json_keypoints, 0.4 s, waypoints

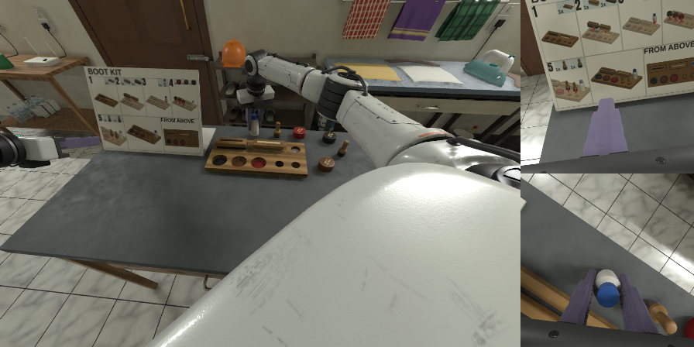R 648 -451 848, 18 -6 -98, -33 -94 0, 35. L 769 65 953, 59 -60 -54, -71 -70 0, 0. Base. Head -40 49. Camera 130 -50 1278, 51 -42 -75, -64 -77 0
{"right": {"points": [626.4, -442.9, 965.3, 656.8, -424.9, 847.4, 638.8, -476.5, 847.6]}, "left": {"points": [698.5, 137.2, 1017.4, 762.1, 57.9, 952.9, 776.4, 71.9, 952.8]}, "base": [0.0, 0.0, 0.000], "head": [-0.698, 0.849]}

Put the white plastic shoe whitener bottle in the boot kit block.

{"right": {"points": [613.8, -444.3, 1002.1, 642.2, -430.5, 884.1, 626.8, -472.9, 884.1]}, "left": {"points": [698.4, 137.3, 1017.6, 762.0, 58.0, 953.1, 776.3, 72.0, 953.0]}, "base": [-0.1, 0.0, 0.000], "head": [-0.697, 0.850]}
